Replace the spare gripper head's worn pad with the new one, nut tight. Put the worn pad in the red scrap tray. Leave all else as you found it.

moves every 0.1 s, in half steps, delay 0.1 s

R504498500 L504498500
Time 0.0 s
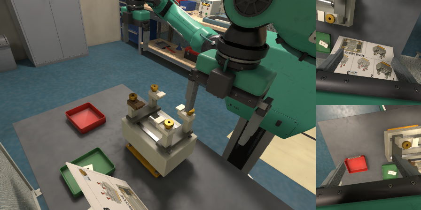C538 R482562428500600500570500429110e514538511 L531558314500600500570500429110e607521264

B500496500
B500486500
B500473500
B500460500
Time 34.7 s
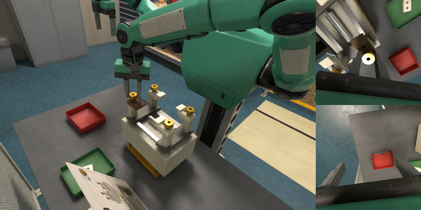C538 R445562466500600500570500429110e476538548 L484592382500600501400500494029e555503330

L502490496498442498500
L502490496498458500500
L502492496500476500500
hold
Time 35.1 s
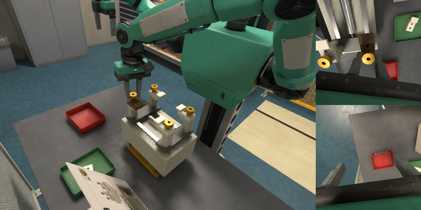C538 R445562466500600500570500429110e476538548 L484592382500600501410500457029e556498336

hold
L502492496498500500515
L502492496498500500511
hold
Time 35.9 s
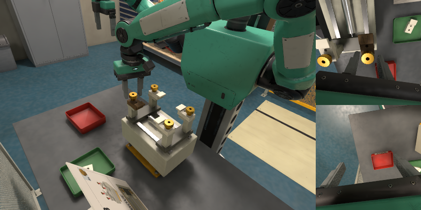C538 R445562466500600500570500429110e476538548 L484591382500600500409500458040e556498336

L504500500500562500500
L504500500500580500500
L504498500500594502500
L504498500500604500500
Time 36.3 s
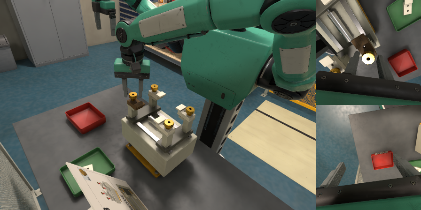C538 R445562466500600500570500429110e476538548 L485592382500600500400500507040e555503331

L504498500500608500500
L502498500502608500500e488540473
L502500500502608500500
L502500500500610500500
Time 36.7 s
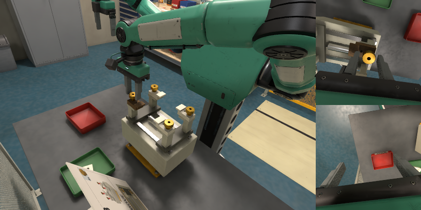C538 R445562466500600500570500429110e476538548 L484591382501600500436500577040e553511324

L504498500500608502500
L502498502500608502500
L502498500500610500500
L502500500500610500500
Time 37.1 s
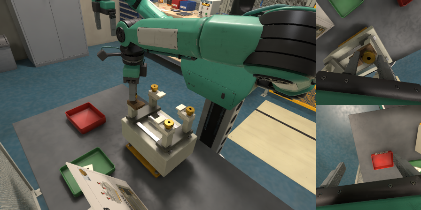C538 R446562466500600500570500429110e476538548 L484592382500600500511500599040e551520319

L504500500500608500500e491532489
L504500500500608500500
L504498500500608500500
L504500498500608500500
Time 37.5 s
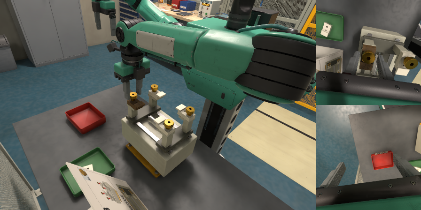C538 R446562466500600500570500429110e476538548 L484592382500600500580500560040e549527316

L504500498500608500500
L502500500500608500500
L502500500500610500500e492526498
L502498500500610500500
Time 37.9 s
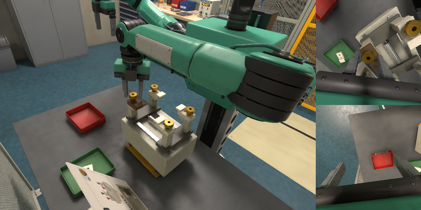C538 R445562466500600500570500429110e476538548 L484592382500600500599500483040e548535314

L504498500500608500500
L502498500500608500500
L502500500500608500500
L502498500500606500500e494518500
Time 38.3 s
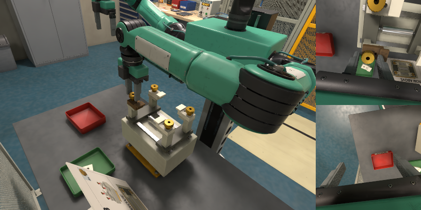C538 R446562466500600500570500429110e476538548 L484592382500600500556500417040e547540313

L504500500500594500500
L504498500500578500495
L504498500500560500500
L504498500500544500500
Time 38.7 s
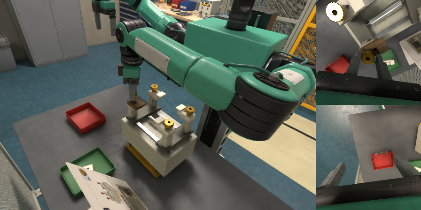C538 R446562466500600500570500429110e476538548 L484592382500600500494500400035e546544312

L504498500500522500500
L502498500500506500500
hold
L504498500500500500465
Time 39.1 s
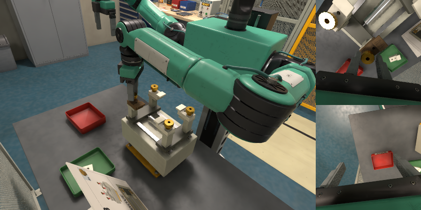C538 R445562466500600500570500429110e476538548 L484592382500600500480500402035e546545312

L504498500
hold
hold
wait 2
L502498498500484502500
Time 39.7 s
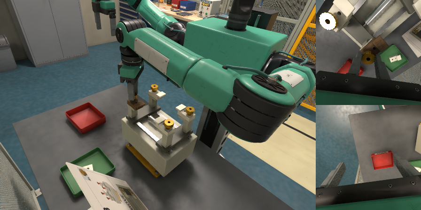C538 R446562466500600500570500429110e476538548 L485592382501600500479500402029e546545312

L502500496500468502500
L502500498500450500500
L502498498498434500500
L502498498498416500500
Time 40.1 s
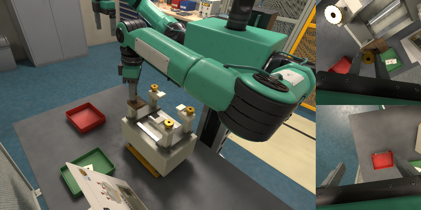C538 R446562466500600500570500429110e476538548 L485592382500600500500500400029e546544312

L502498498500404500500e504476504
L502498498500396500500
L502498498498396500500
L502498498498396500500
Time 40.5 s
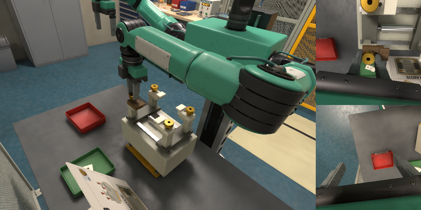C538 R446562466500600500570500429110e476538548 L485592382500600501563500422029e547540313

L502498498500396500500
L502498498500396500500
L504498498498394500500e503468510
L504496498498396500500
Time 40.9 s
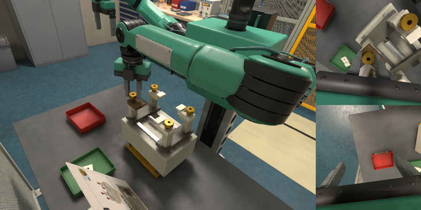C538 R446562466500600500570500429110e476538548 L484592382500600501599500487029e548535313

L502496498500396498500
L504496498500396498500
L504496498500396500500e505466514
L504496498498396500500
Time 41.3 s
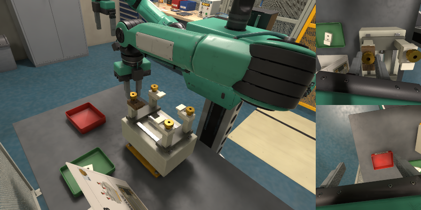C538 R446562466500600500570500429110e476538548 L484592382500600501580500559029e549529315

L504496498498396498500
L504496498500396500500
L504494498500398500500
L504494498500396500500
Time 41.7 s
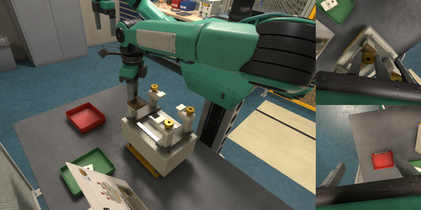C538 R445562466500600500570500429110e476538548 L484592382500600500517500599029e551522318

L504494498500396500500e507458524
L504494498500398500500
L502494500500398500500
L502496500498398498500
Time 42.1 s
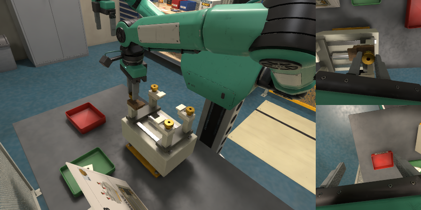C538 R445562466500600500570500429110e476538548 L484592382500600501443499582029e553514322

L502496500498396498500
L504496500500398500500
L504496500500400502500
L504496498500412500500
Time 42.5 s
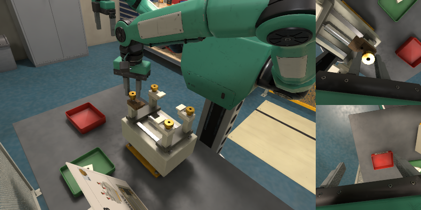C538 R445562466500600500570500429110e476538548 L484591382500600500402500520029e554506328

L504496500500426500500
L504496500500444500500
L504496500500460500500
L504496498500478500500
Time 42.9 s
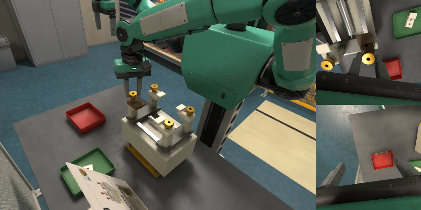C538 R445562466500600500570500429110e476538548 L484591382500600500407500464029e556499334

hold
hold
hold
L502496500
L504490500
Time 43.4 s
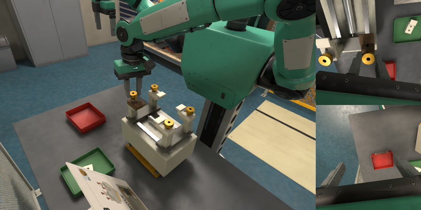C538 R445562466500600500570500429110e476538548 L485591382500600500410500456029e556498335

L504484500
L502476500
L502468500
L504464498
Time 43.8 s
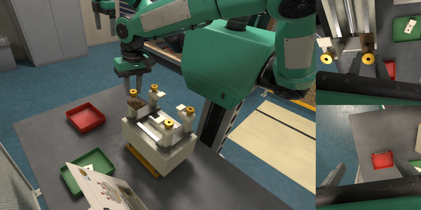C538 R445562466500600500570500429110e476538548 L485588382500600500410500456029e557497335

L513466491
L524468475
L537472448
L551478425
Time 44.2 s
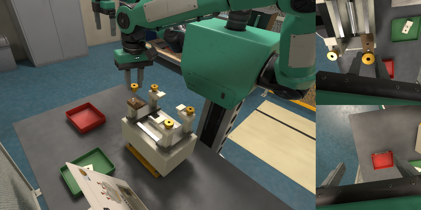C538 R445562466500600500570500429110e476538548 L486581379500600500410500456029e562495333

L555488419
L554494427e559494457
L550496433
L548496435
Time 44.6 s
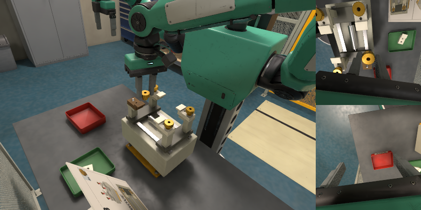C538 R446562466500600500570500429110e476538548 L497578363500600501410500456029e575493322

L548496433
L550496433
L552496433
L554494435
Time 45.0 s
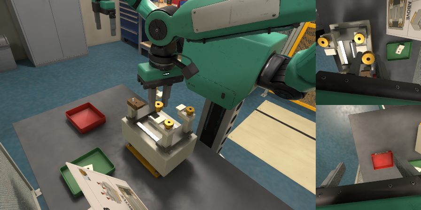C538 R445562466500600500570500429110e476538548 L507578349500600500410500456029e588494313

L554494437
L548498443
L537500456
L526498470
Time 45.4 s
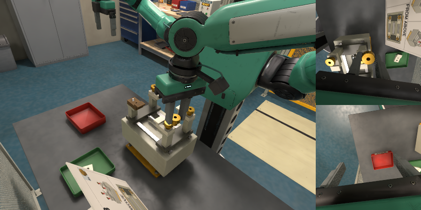C538 R446562466500600500570500429110e476538548 L517577335500600500410500456029e602496306

L515498485
hold
hold
hold
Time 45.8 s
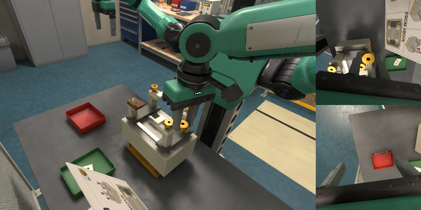C538 R445562466500600500570500429110e476538548 L521577331500600500410500456029e606498305

hold
R504500498500502500500
R502504496498506498500e490510495
R501510490496510498500e484520495
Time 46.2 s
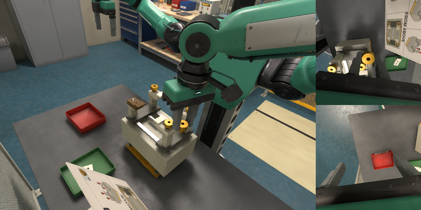C538 R446563466500600500569500428110e476538548 L521577331500600500410500456029e606498305

R499516484492516496500e478534495
R499520478490520493500e473540490
R500526470491526489500e467544486
R502530462491530487500e459554480
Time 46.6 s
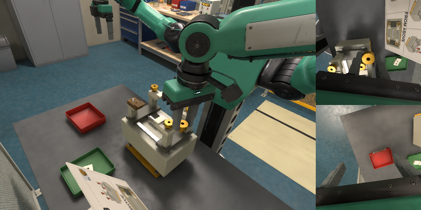C538 R445567462504600494559492420110e472544547 L520577331500600500410500456029e606498305

R503532450491534485500e452562473
R506530440491534485500e446558461
R510530430493536484500e441558450
R515528421497538482500e438560438
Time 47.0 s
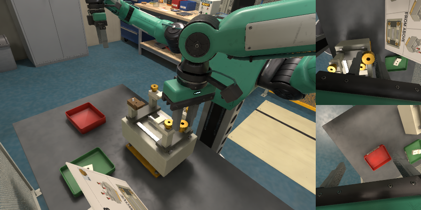C538 R445574450513598485536482409110e463556542 L520578331500600500410500456029e606498305

R519524411499540480500e434550428 Le496500500
R528520406501540482500e437538418
R536512400505538484500e437530412
R544508396509538485500e438516398
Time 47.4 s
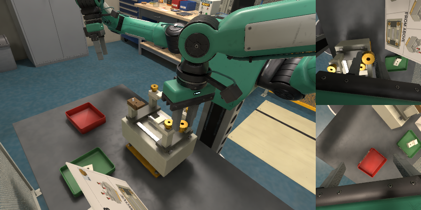C538 R449579431521596481505479402110e449566527 L520578331500600500410500456029e606498305

R548502401513538489500e444506396
R554500403514536493500e450492393
R560496407516536495500e457480389
R563494414516536499500e465468390 Le496498502
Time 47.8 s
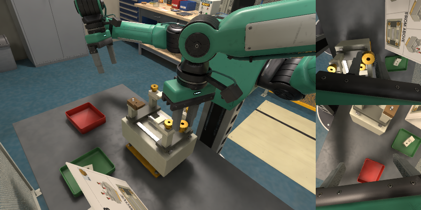C538 R459580409524596484477490403110e437568504 L520577331500600500410500456029e606497305

R565494422516536503500e474460392 Le498496502
R562494432516536507500e484450399
R558494441515534509500e492446405
R553494449513532511500e497448414
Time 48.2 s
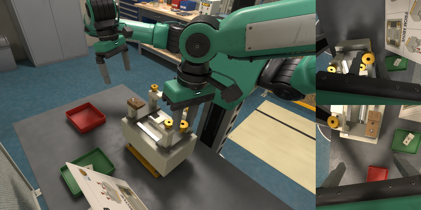C538 R472580393518598491452501412110e431559482 L521578331500600500410500456029e606497305

R547496459511530513500e503450424
R542498466509528515500e506454432
R536498474507524512500e509456444
R527500480505520510500e511462457
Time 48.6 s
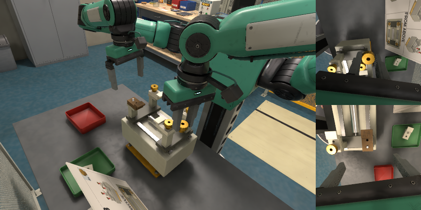C538 R481579384507600497434503425110e432548465 L521578331500600500410500456029e606497305

R521500485503516510500e510468465
R515500491502510508500e508480474
R510498497502506504500e505488484
hold
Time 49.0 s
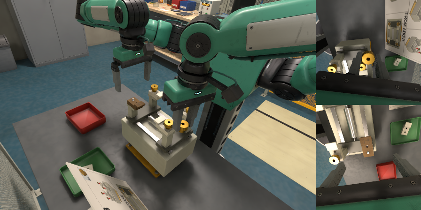C538 R485579381500600500427500432110e434540457 L521577331500600500410500456029e606497305

R502498500
hold
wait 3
R504498502
hold
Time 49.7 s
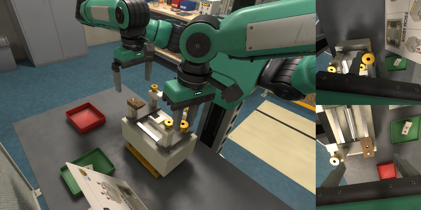C538 R485579381500600500426500433110e434540456 L521578331500600500410500456029e606497305

R504496502
hold
R502498502
hold
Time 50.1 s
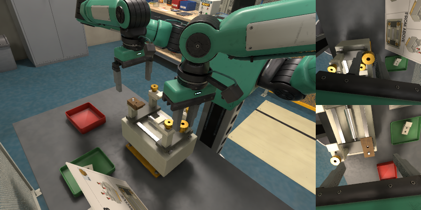C538 R486579381500600500426500433110e434540456 L521577331500600500410500456029e606497305

R500502502500500500492
R500510500
R500520500500500500479
R502534502
R502546504500500500477
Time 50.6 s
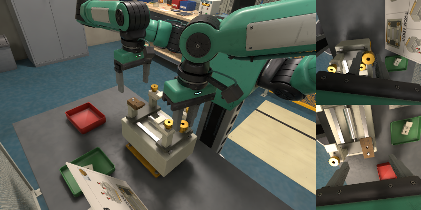C538 R485582381500600500426500433082e433541456 L521577331500600500410500456029e606497305

R502552502
R502550502498500500489
R500548502
R500542504
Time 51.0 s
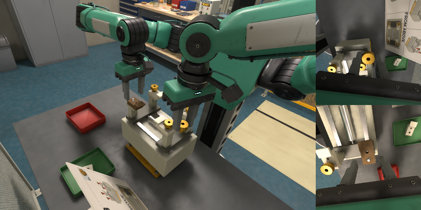C538 R485592381500600500426500433049e432547457 L521578331500600500410500456029e606497305

R500530502
R502516500
hold
hold
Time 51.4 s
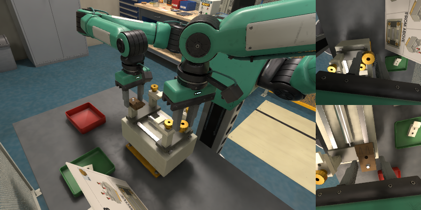C538 R485599381500600500426500433049e432551457 L521578331500600500410500456029e606497305

R502498502500500500460
R502500502500500500460
R502500502500500500460
R502498502502500500490
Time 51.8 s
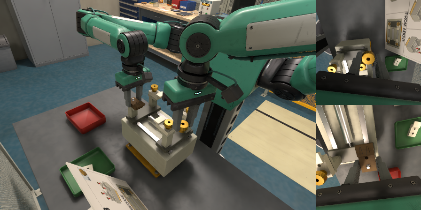C538 R485600381500600500426500433033e432551457 L521577331500600500410500456029e606497305

R502498502502500500490
R502500500500500500490
hold
hold
hold
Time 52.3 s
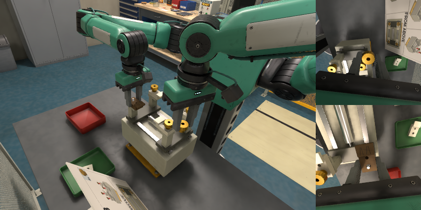C538 R485600381500600500426500433033e432551457 L521577331500600500410500456029e606497305

hold
R504496502
R504494502
R504490500
R506488500 L502498502
R504484500
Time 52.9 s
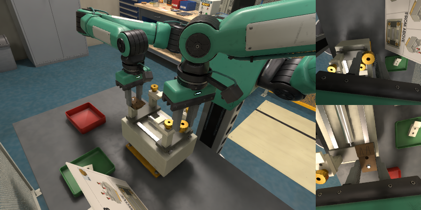C538 R485598381500600500426501433033e432551457 L520578331500600500410500456029e606497305

R504482500
R504478500e502486500
R504478498
R502476498
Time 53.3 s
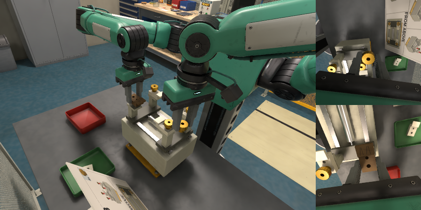C538 R485595381500600500426500433033e432548457 L520577331500600500410500456029e606497305

R502472498
R498466504
R489464509
R473478522
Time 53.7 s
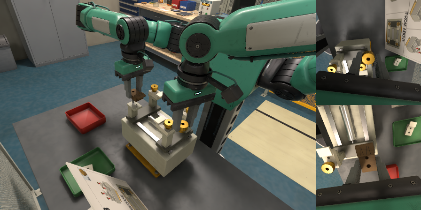C538 R485589382500600500426500433033e432546457 L521578331500600500410500456029e606497305

R456496533
R435508544
R419514549e497524586
R415518549e501524586
